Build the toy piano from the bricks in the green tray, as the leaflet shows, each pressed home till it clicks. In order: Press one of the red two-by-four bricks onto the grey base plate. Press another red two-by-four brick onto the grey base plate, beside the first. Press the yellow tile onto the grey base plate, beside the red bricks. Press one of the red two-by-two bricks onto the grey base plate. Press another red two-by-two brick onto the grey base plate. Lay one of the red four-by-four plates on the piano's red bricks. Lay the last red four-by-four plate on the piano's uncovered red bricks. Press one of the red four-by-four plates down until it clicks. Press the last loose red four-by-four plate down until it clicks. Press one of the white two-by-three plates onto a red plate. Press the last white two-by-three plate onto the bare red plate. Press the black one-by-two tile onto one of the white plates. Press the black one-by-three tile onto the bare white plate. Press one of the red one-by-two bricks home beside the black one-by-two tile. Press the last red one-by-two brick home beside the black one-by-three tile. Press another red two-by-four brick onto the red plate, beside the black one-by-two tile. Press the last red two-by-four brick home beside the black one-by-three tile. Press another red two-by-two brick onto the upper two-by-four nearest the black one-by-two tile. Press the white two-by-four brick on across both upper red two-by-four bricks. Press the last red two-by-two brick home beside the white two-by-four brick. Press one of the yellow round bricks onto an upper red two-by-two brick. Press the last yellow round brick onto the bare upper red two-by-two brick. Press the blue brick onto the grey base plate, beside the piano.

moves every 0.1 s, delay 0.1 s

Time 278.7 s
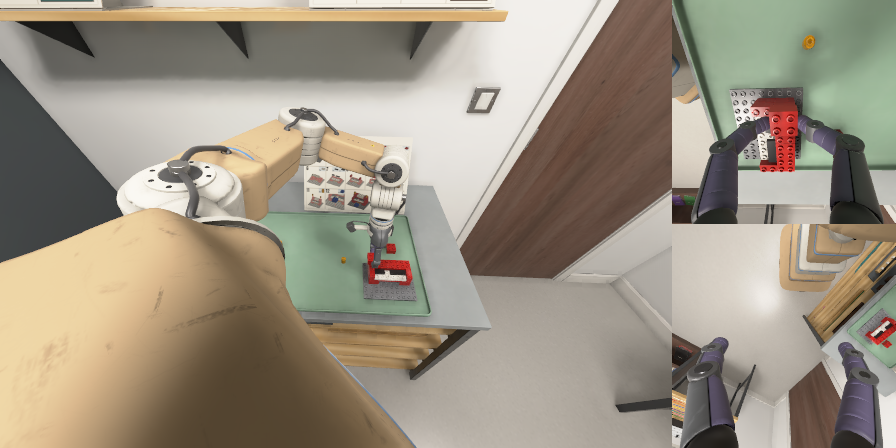C545 R585542223500600500446500584126t500426646i500574647e585475168 L530635351499600498503502600027t500522645i500479646e483544359 E558546

L501500499
hold
hold
hold
hold
L498498499
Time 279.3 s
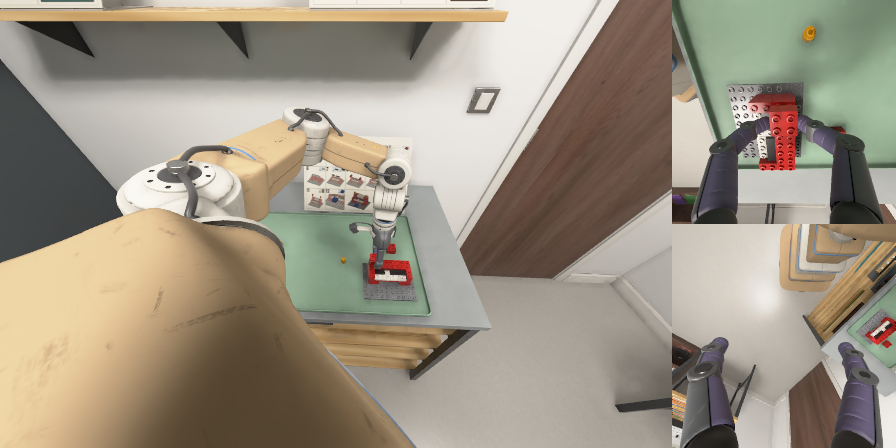C545 R585542223500600500446500584126t500426646i500574647e586475168 L531635351499600498503502600027t500522645i500479646e483544359 E558546

hold
hold
hold
L500500498501501500500
L500502498
L500502498
